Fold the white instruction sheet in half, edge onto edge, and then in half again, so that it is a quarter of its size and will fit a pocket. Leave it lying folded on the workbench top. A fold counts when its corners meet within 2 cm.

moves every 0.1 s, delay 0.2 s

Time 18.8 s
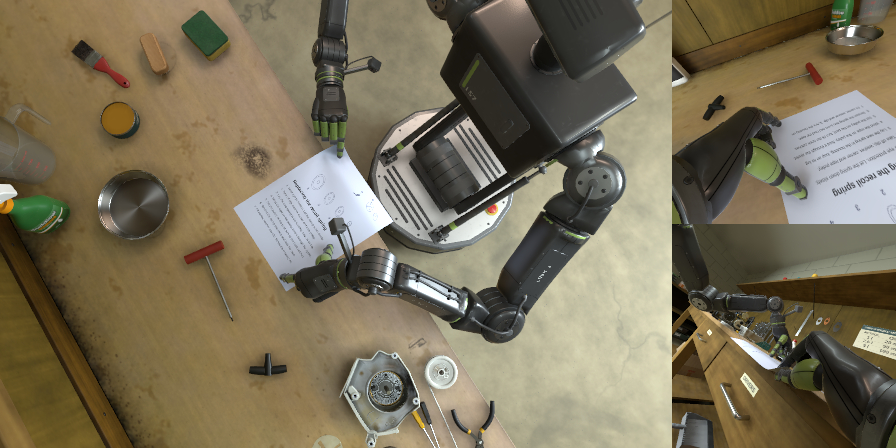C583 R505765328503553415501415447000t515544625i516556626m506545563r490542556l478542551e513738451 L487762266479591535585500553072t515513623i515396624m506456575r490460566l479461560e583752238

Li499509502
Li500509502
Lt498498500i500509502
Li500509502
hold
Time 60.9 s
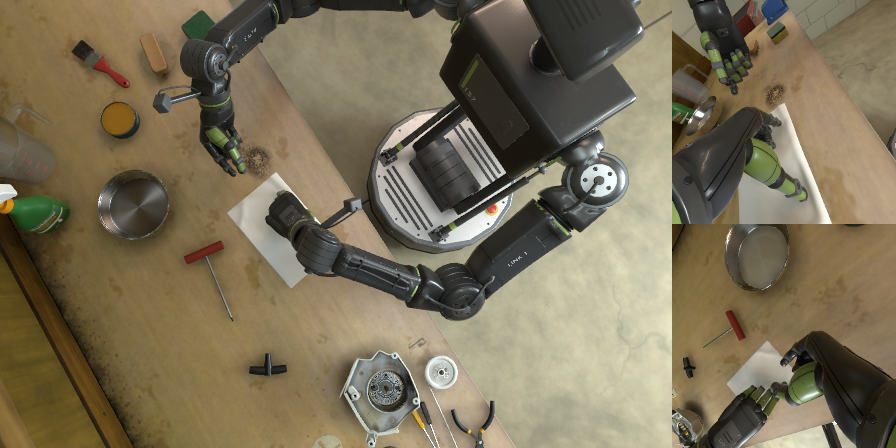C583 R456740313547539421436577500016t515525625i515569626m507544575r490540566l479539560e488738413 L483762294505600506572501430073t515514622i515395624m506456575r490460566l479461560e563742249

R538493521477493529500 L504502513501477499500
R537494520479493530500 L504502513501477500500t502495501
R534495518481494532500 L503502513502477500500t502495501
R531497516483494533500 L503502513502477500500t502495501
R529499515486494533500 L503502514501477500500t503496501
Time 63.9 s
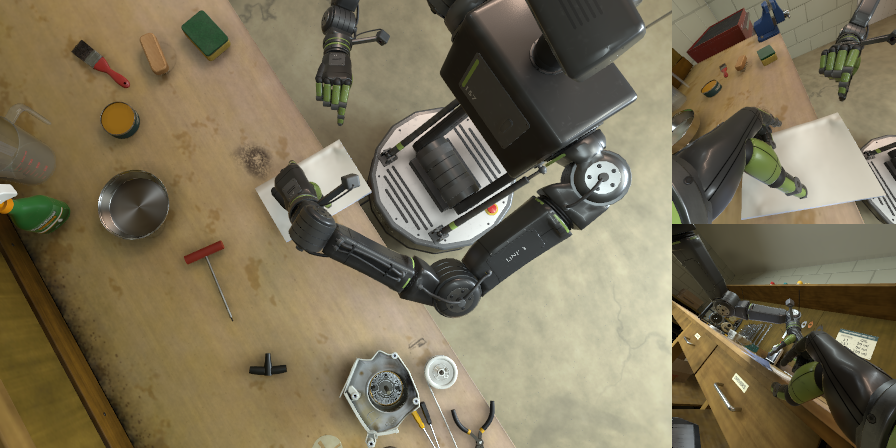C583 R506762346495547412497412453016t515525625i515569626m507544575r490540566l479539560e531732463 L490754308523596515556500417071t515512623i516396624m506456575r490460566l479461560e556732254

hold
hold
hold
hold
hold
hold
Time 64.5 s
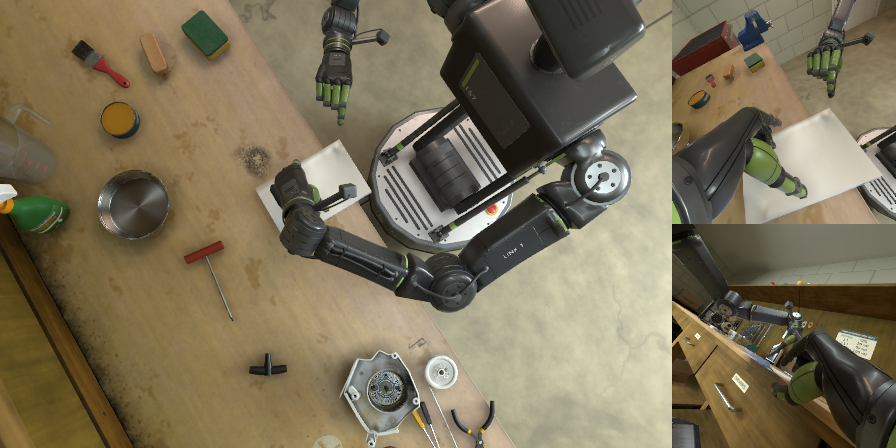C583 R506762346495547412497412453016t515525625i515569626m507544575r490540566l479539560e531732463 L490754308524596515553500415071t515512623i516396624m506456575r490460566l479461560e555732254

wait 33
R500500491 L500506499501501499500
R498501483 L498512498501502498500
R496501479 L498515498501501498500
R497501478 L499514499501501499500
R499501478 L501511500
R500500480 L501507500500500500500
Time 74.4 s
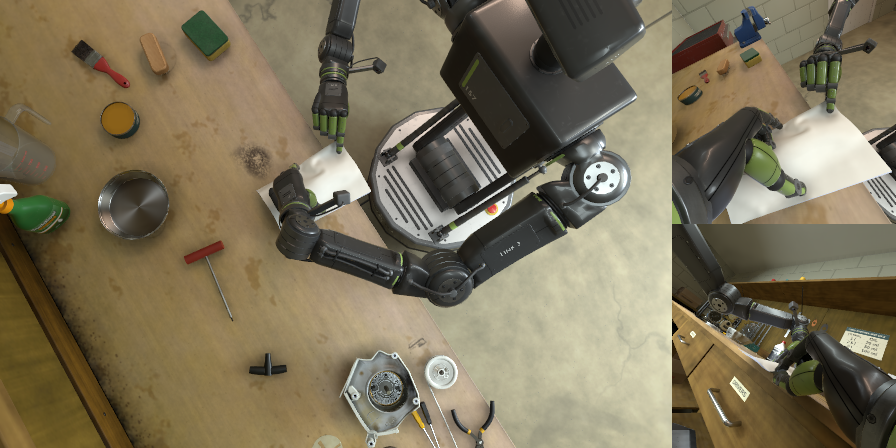C583 R504763329496547412497412453000t517538625i520551626m507545563r490543555l478542551e523748453 L488762308526595517551501414065t515509623i515402626m506456575r490460566l479461560e555736256

hold
Li500506501
hold
Li500505501
Li499505501
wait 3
Li500505501
hold
hold
Li500504500
hold
hold
L502497499t499491503i499509502
L502491499t500489503i500508502m500500499r500500499
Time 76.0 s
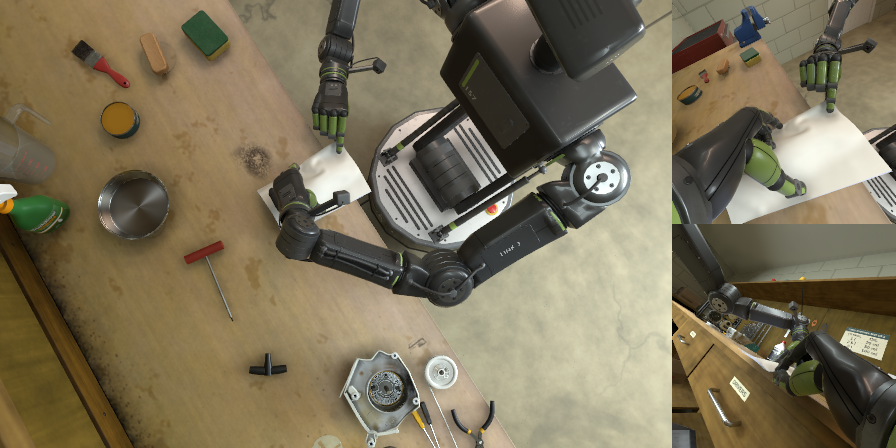C583 R504763329496547412497412453000t517538625i520551626m507545563r490543555l478542551e523748453 L489762308526595516551501414065t515508623i516401625m506456575r490460566l479461560e555736256

L500488502t500486502i500510501m500500497r500500497l500500498
L498490505t500486501i500510501l501500497
L499494504t500490500i500508500m500500497r500500497
L501499502t500494500m500500497r500500498l501500498
L501504500t500503500i500497500m500500499r500500499l500500499
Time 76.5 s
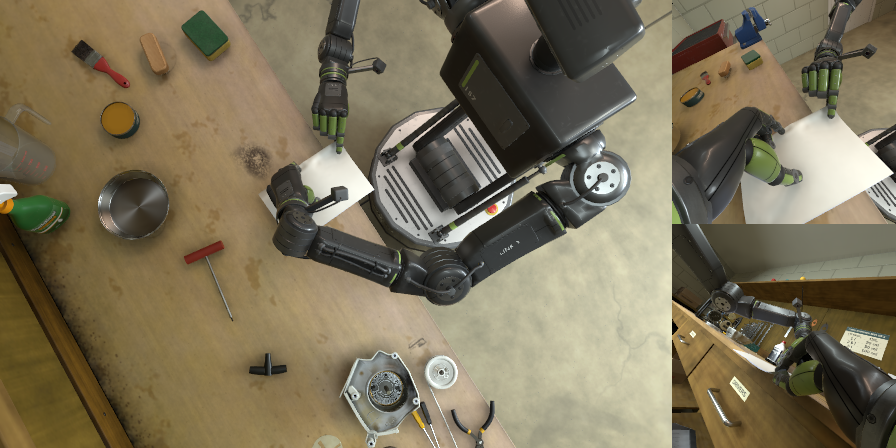C583 R504763329496547412497412453000t516538625i520551626m507545563r490543555l478542551e523748453 L488758309527595516551500414038t515490626i515417627m506456571r490460563l479461557e553733257

L501508500t500514499i500485499m500500502r500500502l500500502
L502509500t500521498i500480498m500500504l500500502
L502509500t500517498i500484497m500500504
L501505499r500500502l500500502
Lt500504499i500494498
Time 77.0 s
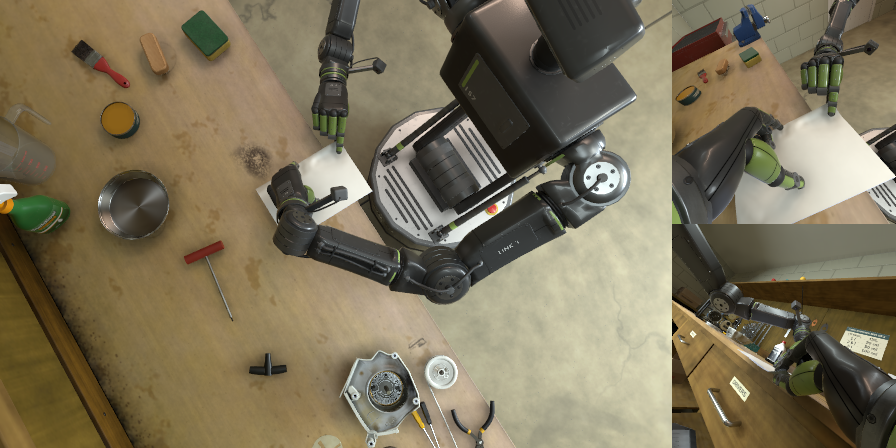C583 R504763329496547412497412453000t516538625i520551626m507545563r490543555l478542551e523747453 L488761309527595516551500414064t515507624i516401626m506456574r490460564l479461558e554735257

Lt499503499i499494498
Li499494498
L501503500i498493498
Li498493497
Lt499502499i498493497
hold
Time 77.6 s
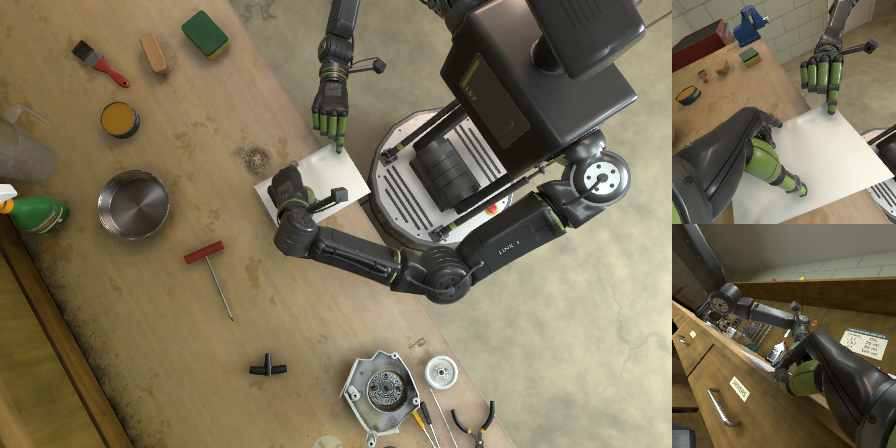C583 R504763329496547412497412453000t516538625i520551626m507545563r490543555l478542551e523747453 L488762309526595516551501414068t515510624i516398625m506456575r490460566l479461560e554736258

hold
hold
Li497493497
hold
Li497492497
hold
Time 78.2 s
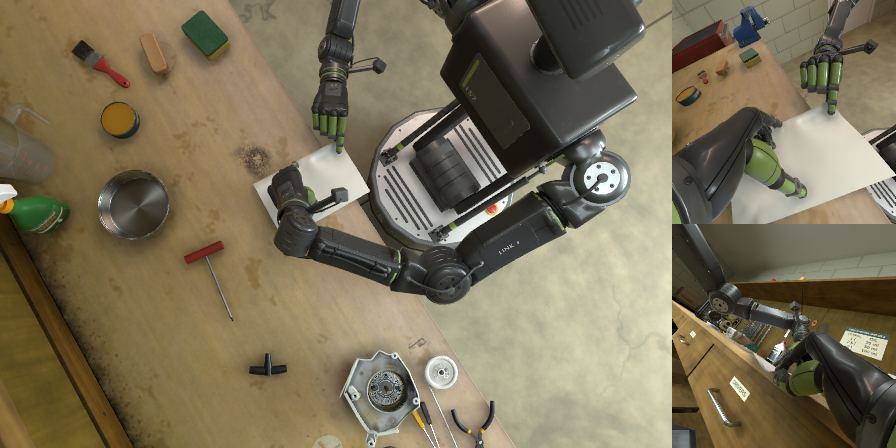C583 R504763329496547412497412453000t516538625i520551626m507545563r490543555l478542551e523747453 L488762309526595516550501414070t515511623i516397625m506456575r490460566l479461560e554736258

Lt500500499
hold
Lt500498500i500500499
Lt499496501i500502501
Lt500494502i501503501
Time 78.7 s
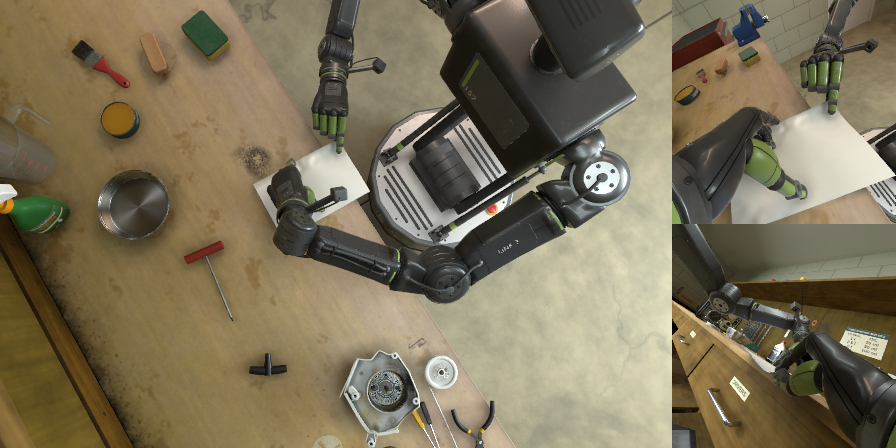C583 R504763329496547412497412453000t515538625i520551626m507545563r490543555l478542551e523747453 L488762309527595516551500414074t515512622i513390622m506456575r490460566l479461560e554736258

Li501504502
Li501505502
Lt500494501i501506502
Lt499495501i501508502
Li501508503
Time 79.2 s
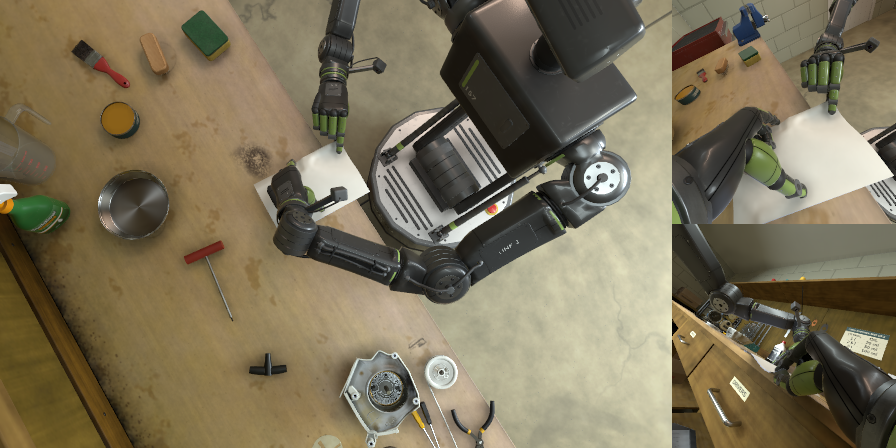C583 R504763329496547412497412453000t515538625i520551626m507545563r490543555l478542551e523748453 L488762309527595515551500414072t516511623i514392622m506456575r490460566l479461560e554735258

Li500508502
Li500508502
Li500508502
Li500507502
Li500507502
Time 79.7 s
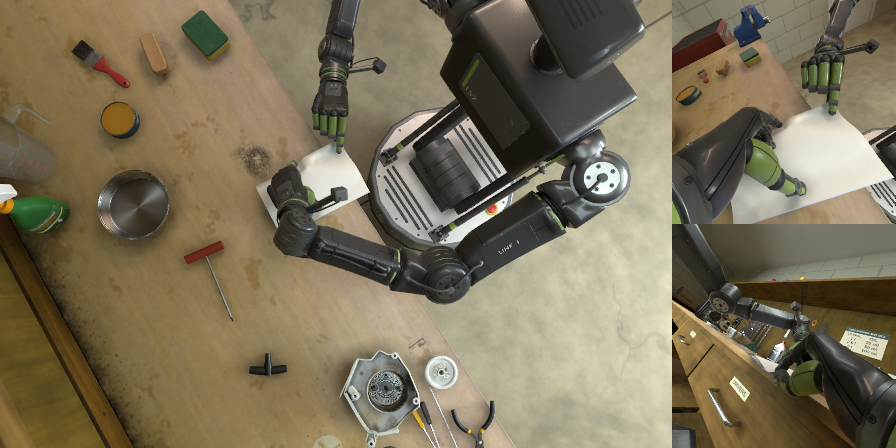C583 R504763329496547412497412453000t515538625i520551626m507545563r490543555l478542551e523748453 L488762309526595516551501414066t515509623i515399625m506456575r490460566l479461560e554735258

Li500508501
hold
Li500506501
Li500506501
Li500507501
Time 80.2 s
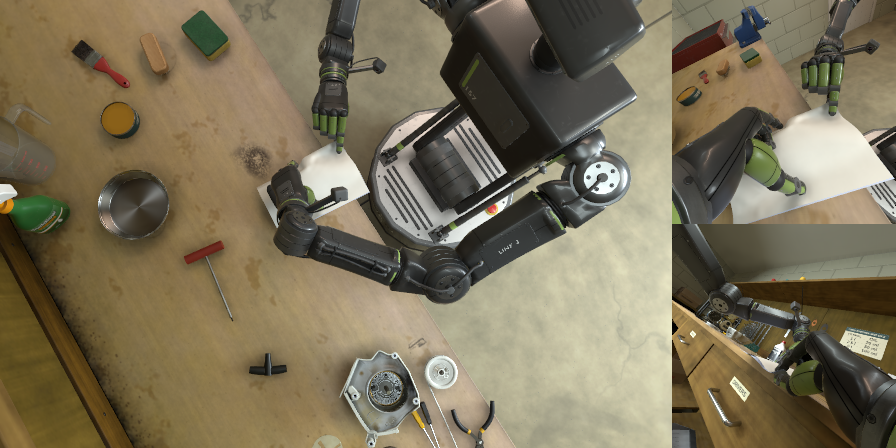C583 R504763329496547412497412453000t515538625i520551626m507545563r490543555l478542551e523748453 L488762309526595516551501414064t515508623i516402625m506456575r490460566l479461560e554736258

Li500508501
Li500508502
Li500508502
hold
hold
hold
Lt500498500i499507501
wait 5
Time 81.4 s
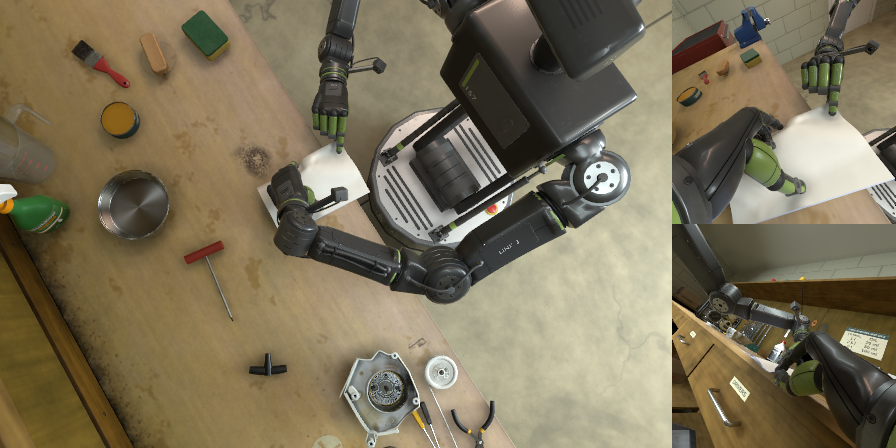C583 R504763329496547412497412453000t515538625i520551626m507545563r490543555l478542551e523748453 L488761309526595517551501414061t517506623i515404626m506456575r490460566l479461560e554736258

hold
hold
hold
hold
hold
hold
hold
Li500507501
hold
hold
hold
hold
hold
hold
hold
hold
hold
hold
hold
Lt500499500
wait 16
Lt500499500
hold
Lt501499500
hold
hold
hold
Lt501500500
hold
hold
Lt501500500
Lt501499501
hold
Lt500501500
Lt499502499
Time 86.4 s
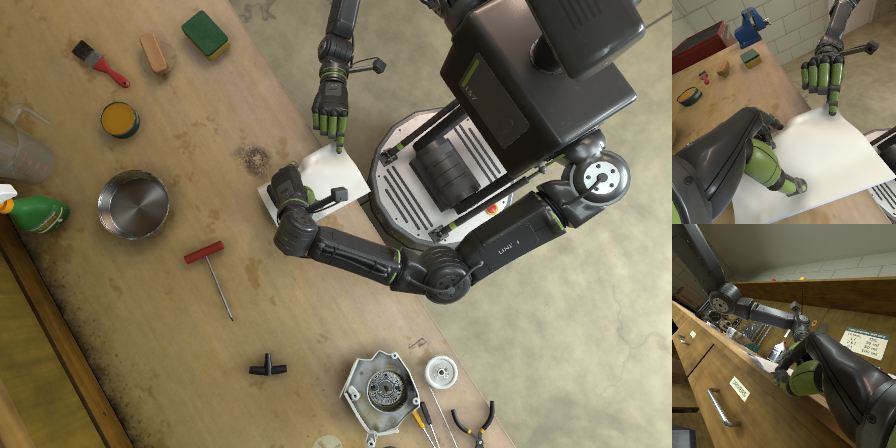C583 R504763329496547412497412453000t515538625i520551626m507545563r490543555l478542551e523748453 L488762309526595517551502414061t518506624i515404626m506456575r490460566l479461560e554736258

Lt499501499
Lt498502500
Lt498502501
Lt498502501
Lt498501500
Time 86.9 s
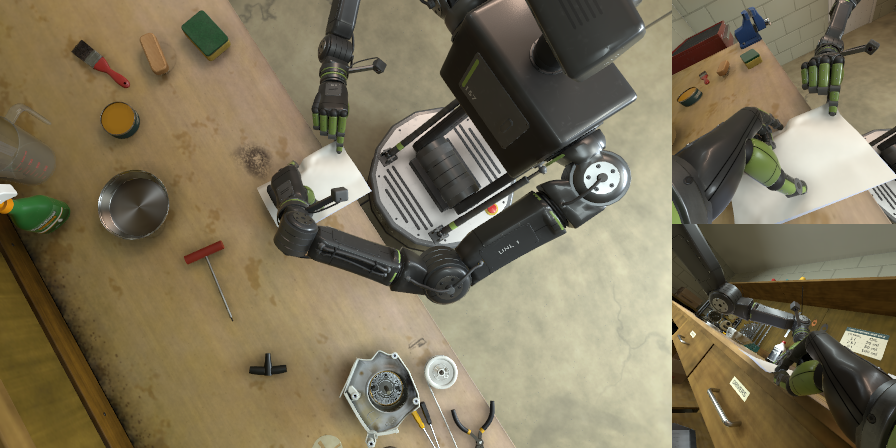C583 R504763329496547412497412453000t515539625i520551626m507545563r490543555l478542551e523748453 L488762309526595517551502414064t516509623i515404626m506456575r490460566l479461560e554736257

hold
Lt498501499
L502503498
L502498498t498501499
L502491498t499494502i499507502
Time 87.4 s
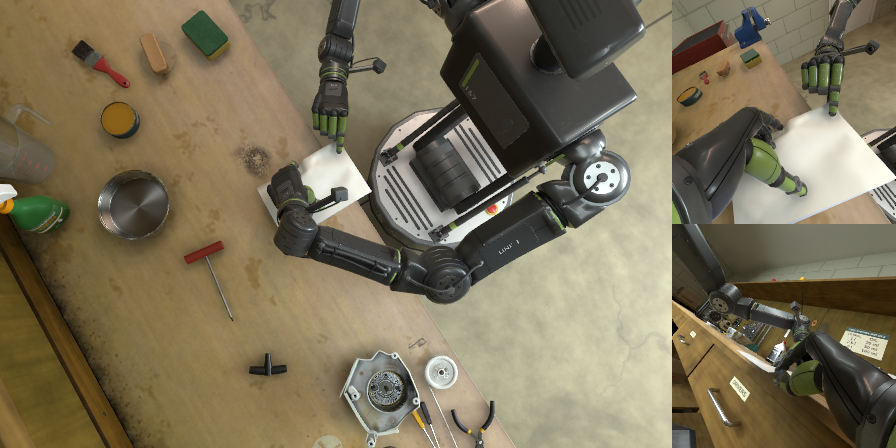C583 R504763329496547412497412453000t515539625i520551626m507545563r490543555l478542551e523748453 L488762309526595517551501414065t515510623i515404626m506456575r490460566l479461560e554736258

L503487496t500490502i499503500
L504486495500501500500i500497498
L504491496t500496500i500494498
Lt500498499
Lt500501499i500498499
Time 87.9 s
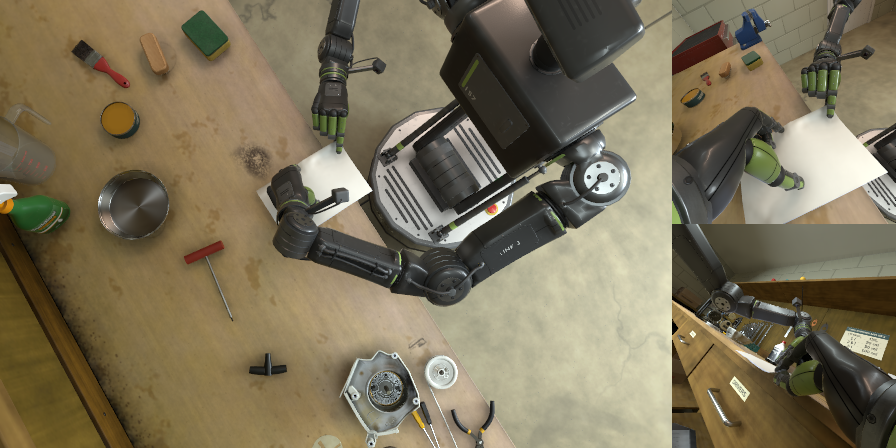C583 R504763329496547412497412453000t515539625i520551626m507545563r490543555l478542551e523748453 L489757307527595516550500414054t515501625i515407626m506456575r490460566l479461560e554733257

Lt500497501i500505501m500500499r500500499l500500499
L502500499t500507500i500496500m500500499r499500500
L503505499500498500500t500512499i500489498m500501500
L503512499500496500500m500500501e506506494
L503513499i501495498
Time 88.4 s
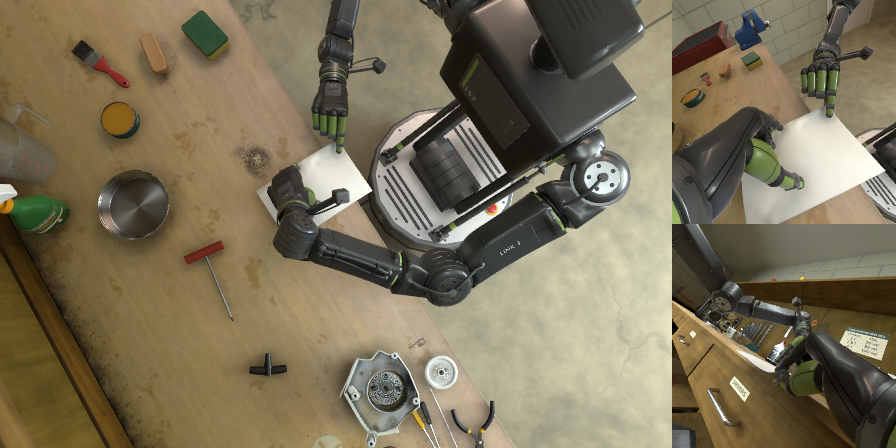C583 R504763329496547412497412453000t515539625i520551626m507545563r490543555l478542551e523748453 L489757307527595516550500414060t515504625i514402626m506456574r490460566l478461559e554733256

L502510499r501500500l501500500
R501495500499500496500 L501506499
R500491500497501490500
R498487499496502484500 Li500497499
R496484498495502479500 Li499496499
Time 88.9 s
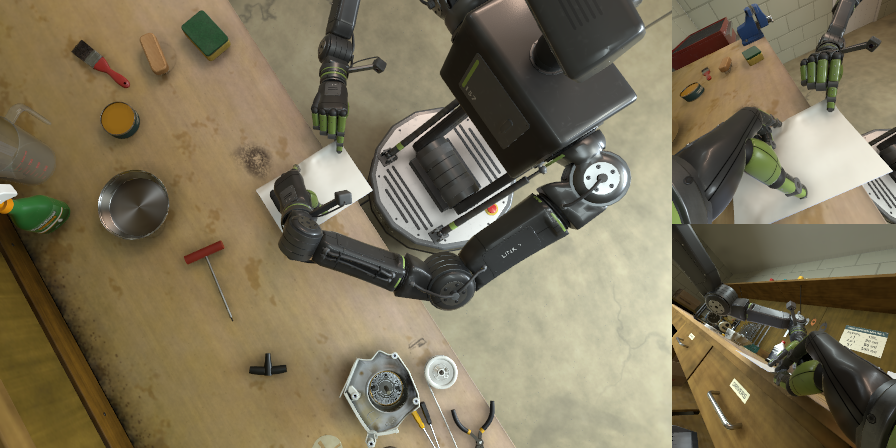C583 R504761329498545411491411455000t515539625i520551626m507545563r490543555l478542551e524748453 L489762307526595517553501415070t515512623i516397625m506456575r490460566l479461559e556736255

R494481496495502475500
R492479495496502472500 Li499497499
R490479494498503470500
R488480492500503469500
R486482491501502469500
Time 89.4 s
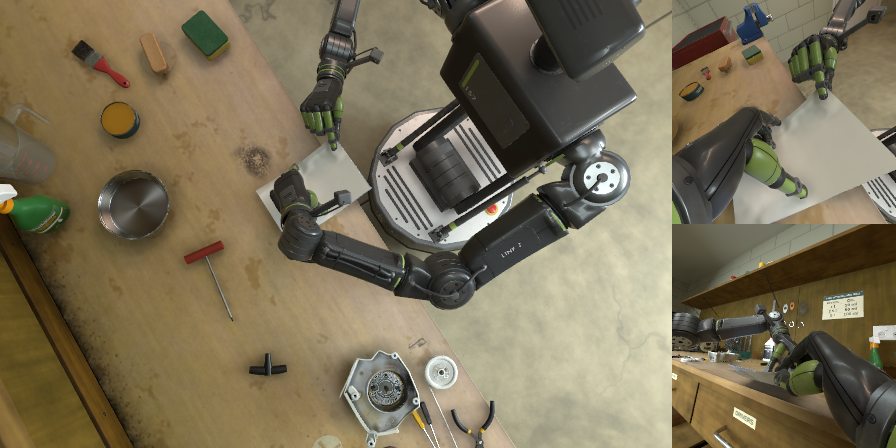C583 R500751327514535407448423463000t515539625i520551626m507545563r490543555l478542551e525752452 L489762307526595517553500415072t516512623i515394624m506456575r490460566l479461559e556736255

R485484491503502470500
R484486490505502470500
R483488489506502471500 Lt499501499
R481491488507503471500
R481493488509503471500 Lt498500499
